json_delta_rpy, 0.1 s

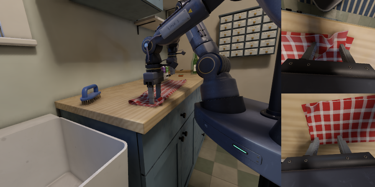R 50 -661 1000, 0 0 -100, 64 77 0, 50. L 327 -219 936, 0 0 -100, 64 77 0, 63. Camera 474 313 1095, -15 -96 -23, -98 17 -8

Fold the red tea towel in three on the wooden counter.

{}
